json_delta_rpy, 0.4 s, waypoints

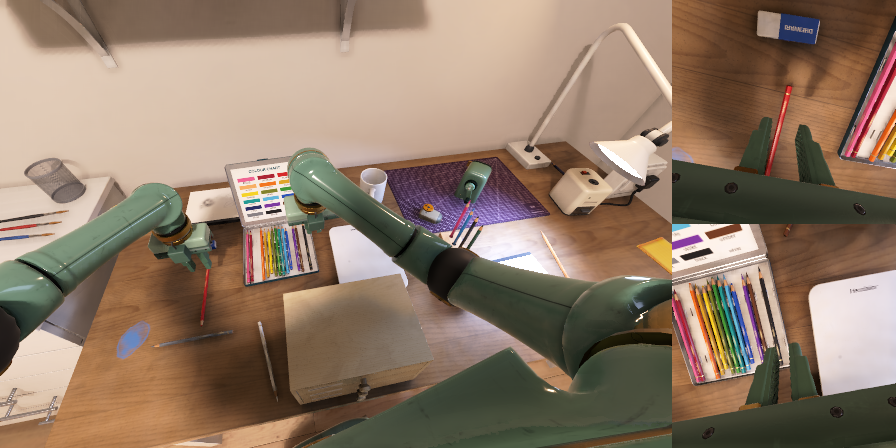R 535 -135 123, 23 -4 -97, -16 -99 0, 12. L 581 145 58, -1 0 -100, -19 -98 0, 26. Base. Head -22 50. Camera 135 -29 626, 59 -24 -77, -38 -93 0

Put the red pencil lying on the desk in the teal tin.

{"right": {"position": {"x": 0.1, "y": -0.2, "z": -0.1}, "rotation": {"roll": 0.1, "pitch": -0.1, "yaw": 0.0}}, "left": {"position": {"x": 3.7, "y": 1.7, "z": -45.6}, "rotation": {"roll": 0.1, "pitch": -0.2, "yaw": 0.0}}, "base": {"forward": -0.1, "left": 0.2, "turn_left": 0.0}}
